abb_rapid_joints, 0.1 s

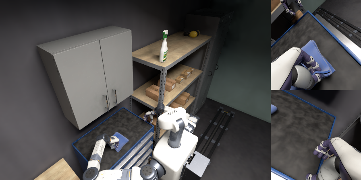R joints 8 59 -5 123 60 -73 36, 471 -300 75, -7 27 -96, 100 3 -7, 51, tips 15 14 125, 21 80 126, 4 80 126, -12 80 122, -27 82 109. L joints 77 40 -90 91 107 -58 -51, 527 98 34, 0 3 -100, 5 100 3, 3, tips 15 -39 124, 21 -56 126, 4 -57 125, -13 -56 122, -30 -59 111. Torso joints 800. Base. Camera -165 576 1252, 55 -60 -59, -75 -66 -2
T_ROB_R: MoveAbsJ [7.6,59.3,-5.0,122.9,59.7,-73.3,36.1], vmax, fine, tool0;
T_ROB_R: g_MoveTo 51.0;
T_ROB_R: Set_thumb [14.8,13.7,124.6];
T_ROB_R: Set_index [20.7,79.8,125.7];
T_ROB_R: Set_middle [4.4,79.7,125.5];
T_ROB_R: Set_ring [-12.2,80.2,121.5];
T_ROB_R: Set_little [-27.3,82.0,109.4];
T_ROB_L: MoveAbsJ [77.0,40.4,-89.7,91.3,106.7,-57.6,-51.1], vmax, fine, tool0;
T_ROB_L: g_MoveTo 2.5;
T_ROB_L: Set_thumb [14.5,-39.2,123.8];
T_ROB_L: Set_index [21.0,-56.0,126.2];
T_ROB_L: Set_middle [4.1,-57.3,125.1];
T_ROB_L: Set_ring [-13.1,-55.7,122.0];
T_ROB_L: Set_little [-30.2,-59.4,110.6];
Set_torso [799.9];
Set_base [0.0,0.0,0.0];

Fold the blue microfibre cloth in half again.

T_ROB_R: g_MoveTo 51.5;
T_ROB_R: Set_thumb [14.7,13.9,124.6];
T_ROB_R: Set_index [20.5,80.5,125.2];
T_ROB_R: Set_middle [4.1,80.4,125.1];
T_ROB_R: Set_ring [-12.1,80.3,121.5];
T_ROB_R: Set_little [-27.2,82.1,109.4];
T_ROB_L: MoveAbsJ [77.1,40.9,-89.4,91.3,107.0,-58.1,-51.6], vmax, fine, tool0;
T_ROB_L: g_MoveTo 39.4;
T_ROB_L: Set_thumb [15.5,-18.2,123.8];
T_ROB_L: Set_index [21.0,-74.0,125.2];
T_ROB_L: Set_middle [4.1,-74.3,125.1];
T_ROB_L: Set_ring [-12.8,-68.9,121.9];
T_ROB_L: Set_little [-28.0,-71.4,109.9];
Set_base [0.0,0.1,0.0];
